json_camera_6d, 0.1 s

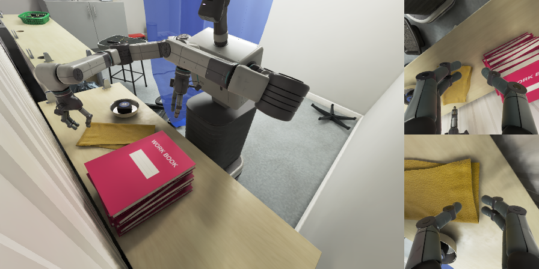R -542 -43 811, 1 75 66, -100 6 -5, 36, tips 0 -27 145, 12 26 147, -12 26 147. L -110 -99 761, -23 84 49, 18 54 -82, 36, tips 0 27 146, 12 -26 147, -12 -26 147. Camera 633, 11 -74 -67
{"right": {"position": [-0.542, -0.043, 0.811], "rotation": [0.079, 0.660, -0.747, -0.997, 0.058, -0.053], "gripper": 0.036, "thumb": [0.000, -0.027, 0.145], "index": [0.012, 0.026, 0.147], "middle": [-0.012, 0.026, 0.147]}, "left": {"position": [-0.110, -0.099, 0.761], "rotation": [0.955, 0.101, 0.279, 0.184, 0.535, -0.824], "gripper": 0.036, "thumb": [0.000, 0.027, 0.146], "index": [0.012, -0.026, 0.147], "middle": [-0.012, -0.026, 0.147]}}

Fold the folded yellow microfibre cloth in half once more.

{"right": {"position": [-0.545, -0.025, 0.830], "rotation": [0.068, 0.661, -0.747, -0.998, 0.058, -0.040], "gripper": 0.036, "thumb": [0.000, -0.027, 0.145], "index": [0.012, 0.026, 0.147], "middle": [-0.012, 0.026, 0.147]}, "left": {"position": [-0.110, -0.099, 0.761], "rotation": [0.955, 0.101, 0.279, 0.184, 0.535, -0.824], "gripper": 0.036, "thumb": [0.000, 0.027, 0.146], "index": [0.012, -0.026, 0.146], "middle": [-0.012, -0.026, 0.147]}}
